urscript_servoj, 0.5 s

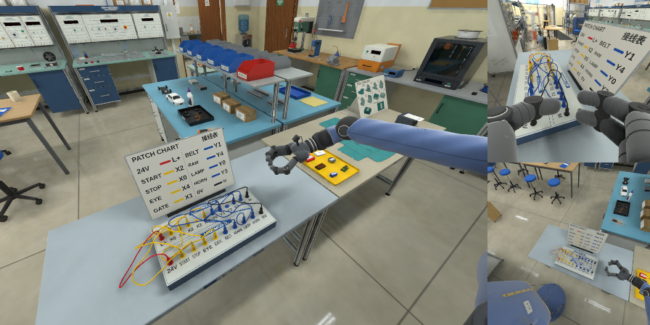R joints 77 67 -89 97 -36 48 139, 755 -277 217, 1 92 -39, 100 -1 -1, 22, tips 0 -23 158, 15 21 160, -15 22 160. Torso joints 724. Base. Head -13 38. Camera 140 -28 752, 76 -17 -62, -22 -97 0
servoj([1.3396, 1.1678, -1.5453, 1.7001, -0.6302, 0.8309, 2.4228])
rq_move(218)
set_thumb([0.000, -0.023, 0.158])
set_index([0.015, 0.021, 0.160])
set_middle([-0.015, 0.022, 0.160])
set_torso([0.724])
set_base([0.000, 0.000, 0.0000])
set_head([-0.2255, 0.6648])

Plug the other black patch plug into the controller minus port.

servoj([1.4290, 1.1812, -1.5653, 1.7074, -0.7136, 0.8384, 2.4176])
set_index([0.015, 0.022, 0.160])
set_torso([0.721])
set_base([0.000, 0.000, -0.0001])
